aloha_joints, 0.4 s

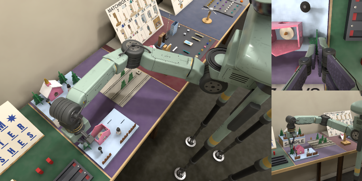R joints -8 98 -84 80 -83 98 -79, 614 442 92, 0 0 -100, 21 98 0, 2. Torso joints 613. Base. Camera 305 590 827, 25 -52 -82, -90 -44 0
[-0.145, 1.716, -1.461, 1.394, -1.448, 1.702, -1.379, 0.02, 0.613, 0.000, 0.000, 0.000]

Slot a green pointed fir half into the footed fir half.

[-0.145, 1.716, -1.462, 1.396, -1.449, 1.701, -1.378, 0.14, 0.613, 0.000, 0.000, 0.000]
